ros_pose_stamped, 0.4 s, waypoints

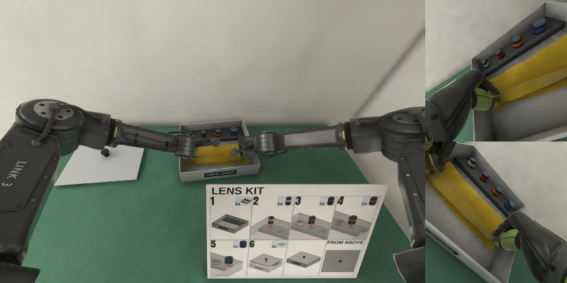R 553 -151 36, 2 -5 -100, 96 27 1, 0, tips 11 43 125, 19 51 126, 6 45 63, -10 43 56, -22 42 51. L 551 65 37, 0 -4 -100, -99 -15 0, 0, tips 12 -40 125, 18 -53 126, 7 -45 63, -10 -43 56, -22 -42 51. Base. Camera 105 -3 617, 68 -2 -73, -3 -100 0
right_pose: {position: {x: 0.5528, y: -0.1511, z: 0.0364}, orientation: {x: 0.605, y: 0.795, z: -0.012, w: 0.024}}
right_gripper: {position: 0.0000}
right_thumb: {thumb_x: 0.0108, thumb_y: 0.0427, thumb_z: 0.1249}
right_index: {index_x: 0.0191, index_y: 0.0509, index_z: 0.1257}
right_middle: {middle_x: 0.0064, middle_y: 0.0452, middle_z: 0.0626}
right_ring: {ring_x: -0.0101, ring_y: 0.0427, ring_z: 0.0557}
right_little: {little_x: -0.0218, little_y: 0.0418, little_z: 0.0510}
left_pose: {position: {x: 0.5513, y: 0.0651, z: 0.0374}, orientation: {x: 0.759, y: -0.650, z: 0.016, w: 0.016}}
left_gripper: {position: 0.0000}
left_thumb: {thumb_x: 0.0117, thumb_y: -0.0395, thumb_z: 0.1252}
left_index: {index_x: 0.0178, index_y: -0.0528, index_z: 0.1261}
left_middle: {middle_x: 0.0067, middle_y: -0.0449, middle_z: 0.0626}
left_ring: {ring_x: -0.0100, ring_y: -0.0432, ring_z: 0.0557}
left_little: {little_x: -0.0217, little_y: -0.0418, little_z: 0.0508}
base: {forward: 0.0000, left: 0.0000, turn_left: 0.000}

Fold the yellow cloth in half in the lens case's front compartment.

right_pose: {position: {x: 0.5594, y: -0.1507, z: 0.0516}, orientation: {x: 0.614, y: 0.789, z: -0.007, w: 0.013}}
right_thumb: {thumb_x: 0.0164, thumb_y: 0.0575, thumb_z: 0.1201}
right_index: {index_x: 0.0195, index_y: 0.0368, index_z: 0.1201}
right_middle: {middle_x: 0.0064, middle_y: 0.0445, middle_z: 0.0632}
right_ring: {ring_x: -0.0102, ring_y: 0.0430, ring_z: 0.0554}
right_little: {little_x: -0.0214, little_y: 0.0418, little_z: 0.0510}
left_pose: {position: {x: 0.5613, y: 0.0659, z: 0.0540}, orientation: {x: 0.776, y: -0.630, z: 0.030, w: 0.022}}
left_thumb: {thumb_x: 0.0165, thumb_y: -0.0538, thumb_z: 0.1209}
left_index: {index_x: 0.0190, index_y: -0.0391, index_z: 0.1216}
left_middle: {middle_x: 0.0067, middle_y: -0.0449, middle_z: 0.0625}
left_ring: {ring_x: -0.0102, ring_y: -0.0435, ring_z: 0.0555}
left_little: {little_x: -0.0213, little_y: -0.0418, little_z: 0.0508}
base: {forward: -0.0001, left: 0.0001, turn_left: 0.000}
